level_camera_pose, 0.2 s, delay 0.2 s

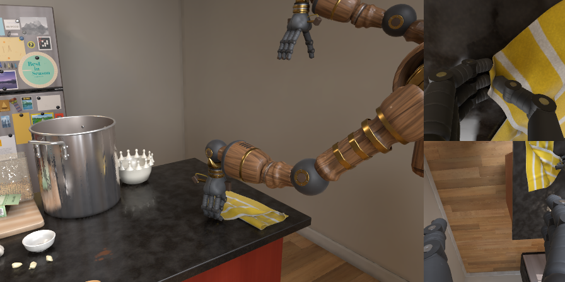R 324 53 1327, 0 100 0, -83 0 -56, 126, tips 0 -75 145, 23 74 147, 0 74 147, -23 74 147. L 15 585 1085, 0 100 0, 53 0 84, 1, tips 0 8 141, 23 -12 144, 0 -12 145, -23 -12 144. Camera 1514, 0 28 96, 100 0 0
R581513582500600500417500444126t500500500i500500500m500500500r500500500 L504646521500600500553500584001t500500500i500500500m500500500r500500500

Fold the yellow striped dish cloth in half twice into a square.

L504647522500600500553500585000t500489496i500508498m500509498r500508498
